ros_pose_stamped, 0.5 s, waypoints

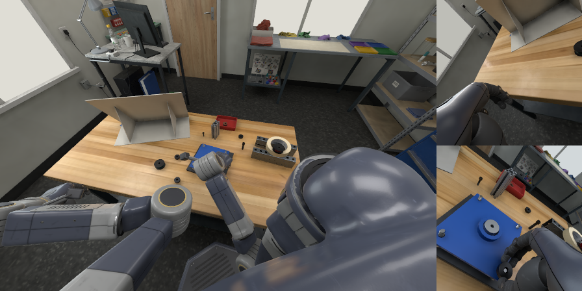R 399 -207 866, 1 0 -100, 64 -77 0, 21, tips 13 27 124, 24 62 125, 6 63 126, -10 43 56, -22 42 51. L 461 260 942, 0 0 -100, -100 0 0, 73, tips 15 -3 125, 24 -91 126, 6 -91 126, -10 -40 66, -21 -39 60. Base. Head -30 50. Camera 100 -38 1438, 56 -32 -76, -50 -87 0
right_pose: {position: {x: 0.3994, y: -0.2066, z: 0.8662}, orientation: {x: -0.941, y: -0.339, z: -0.004, w: 0.000}}
right_gripper: {position: 0.0208}
right_thumb: {thumb_x: 0.0133, thumb_y: 0.0267, thumb_z: 0.1242}
right_index: {index_x: 0.0237, index_y: 0.0622, index_z: 0.1254}
right_middle: {middle_x: 0.0056, middle_y: 0.0628, middle_z: 0.1256}
right_ring: {ring_x: -0.0103, ring_y: 0.0432, ring_z: 0.0560}
right_little: {little_x: -0.0219, little_y: 0.0416, little_z: 0.0508}
left_pose: {position: {x: 0.4614, y: 0.2595, z: 0.9420}, orientation: {x: 0.708, y: -0.706, z: 0.000, w: 0.002}}
left_gripper: {position: 0.0728}
left_thumb: {thumb_x: 0.0151, thumb_y: -0.0028, thumb_z: 0.1245}
left_index: {index_x: 0.0240, index_y: -0.0906, index_z: 0.1255}
left_middle: {middle_x: 0.0065, middle_y: -0.0906, middle_z: 0.1256}
left_ring: {ring_x: -0.0097, ring_y: -0.0405, ring_z: 0.0663}
left_little: {little_x: -0.0209, little_y: -0.0388, little_z: 0.0600}
base: {forward: 0.0000, left: 0.0000, turn_left: 0.000}
head: {pan: -0.518, tilt: 0.866}

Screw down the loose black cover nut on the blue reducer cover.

right_pose: {position: {x: 0.3988, y: -0.2065, z: 0.8652}, orientation: {x: -1.000, y: -0.026, z: 0.000, w: -0.002}}
right_gripper: {position: 0.0057}
right_thumb: {thumb_x: 0.0180, thumb_y: 0.0384, thumb_z: 0.1215}
right_index: {index_x: 0.0226, index_y: 0.0579, index_z: 0.1240}
right_middle: {middle_x: 0.0059, middle_y: 0.0569, middle_z: 0.1233}
right_ring: {ring_x: -0.0107, ring_y: 0.0427, ring_z: 0.0557}
right_little: {little_x: -0.0212, little_y: 0.0407, little_z: 0.0516}
left_pose: {position: {x: 0.4616, y: 0.2597, z: 0.9417}, orientation: {x: 0.708, y: -0.707, z: 0.000, w: 0.002}}
left_gripper: {position: 0.0730}
left_thumb: {thumb_x: 0.0152, thumb_y: -0.0020, thumb_z: 0.1245}
left_index: {index_x: 0.0239, index_y: -0.0908, index_z: 0.1255}
left_middle: {middle_x: 0.0064, middle_y: -0.0908, middle_z: 0.1256}
left_ring: {ring_x: -0.0098, ring_y: -0.0405, ring_z: 0.0664}
left_little: {little_x: -0.0207, little_y: -0.0387, little_z: 0.0600}
base: {forward: 0.0000, left: -0.0001, turn_left: 0.000}
